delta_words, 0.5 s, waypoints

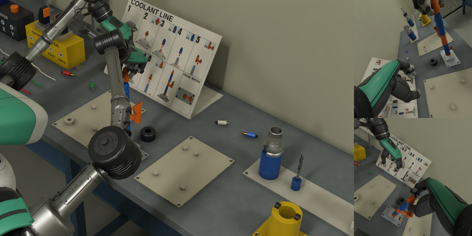R -120 955 1405, -12 98 14, 58 -5 81, 16, tips 14 31 124, 24 62 125, 6 62 125, -10 43 56, -22 42 51. L -156 1033 1620, 0 100 0, -91 0 42, 43, tips 15 -18 125, 24 -76 126, 6 -75 125, -10 -40 66, -22 -39 60. Camera 1249, 2 62 79, 100 -3 0

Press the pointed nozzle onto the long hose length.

R down 4 tipaway 0 close 15t503516495i499490496m500494498r499500500l501499501 L right 0t500500499i500500500m500500500l500500500
